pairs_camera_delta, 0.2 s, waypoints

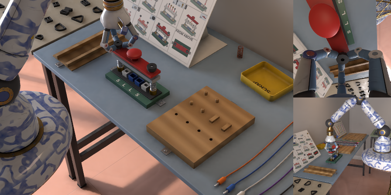R -88 -160 1483, 6 74 67, -99 -6 16, 22, tips 0 -19 131, 18 11 131, -15 7 130. Base. Camera 988, -5 -74 -67

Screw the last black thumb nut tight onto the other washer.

position x=-1 y=-1 z=-1 rotation rx=+1.7 ry=+19.2 rz=+17.5 grip=-15 thumb thumb_x=+0 thumb_y=+15 thumb_z=-10 index index_x=-20 index_y=-12 index_z=-15 middle middle_x=+19 middle_y=-8 middle_z=-14 | base forward=+0 left=+0 turn_left=+0.0
